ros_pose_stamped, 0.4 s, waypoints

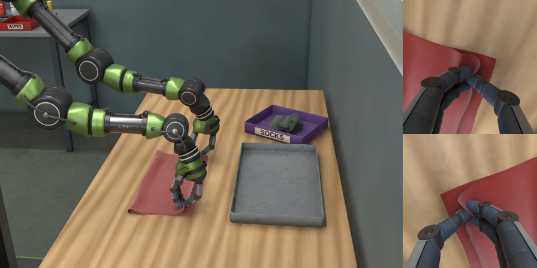R 691 -149 24, -24 0 -97, -95 19 24, 0, tips 0 -6 146, 12 4 147, -12 3 147. L 688 160 24, -24 0 -97, 95 21 -23, 0, tips 0 4 147, 12 -4 147, -12 -4 147. Base. Camera 979 -1461 877, -15 89 -43, 99 16 -3
right_pose: {position: {x: 0.6911, y: -0.1486, z: 0.0245}, orientation: {x: 0.630, y: -0.767, z: -0.076, w: 0.095}}
right_gripper: {position: 0.0000}
right_thumb: {thumb_x: 0.0000, thumb_y: -0.0057, thumb_z: 0.1460}
right_index: {index_x: 0.0115, index_y: 0.0036, index_z: 0.1469}
right_middle: {middle_x: -0.0115, middle_y: 0.0032, middle_z: 0.1474}
left_pose: {position: {x: 0.6885, y: 0.1599, z: 0.0244}, orientation: {x: -0.624, y: -0.772, z: 0.076, w: 0.094}}
left_gripper: {position: 0.0000}
left_thumb: {thumb_x: 0.0000, thumb_y: 0.0041, thumb_z: 0.1465}
left_index: {index_x: 0.0115, index_y: -0.0045, index_z: 0.1475}
left_middle: {middle_x: -0.0115, middle_y: -0.0039, middle_z: 0.1474}
base: {forward: 0.0000, left: 0.0000, turn_left: 0.000}

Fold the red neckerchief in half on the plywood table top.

right_pose: {position: {x: 0.6909, y: -0.1487, z: 0.0244}, orientation: {x: 0.630, y: -0.767, z: -0.074, w: 0.093}}
right_gripper: {position: 0.0047}
right_thumb: {thumb_x: 0.0000, thumb_y: -0.0138, thumb_z: 0.1445}
right_index: {index_x: 0.0115, index_y: 0.0132, index_z: 0.1462}
right_middle: {middle_x: -0.0115, middle_y: 0.0127, middle_z: 0.1458}
left_pose: {position: {x: 0.6881, y: 0.1597, z: 0.0239}, orientation: {x: -0.624, y: -0.772, z: 0.076, w: 0.094}}
left_gripper: {position: 0.0040}
left_thumb: {thumb_x: 0.0000, thumb_y: 0.0136, thumb_z: 0.1453}
left_index: {index_x: 0.0115, index_y: -0.0132, index_z: 0.1467}
left_middle: {middle_x: -0.0115, middle_y: -0.0127, middle_z: 0.1466}
base: {forward: -0.0003, left: 0.0003, turn_left: 0.000}
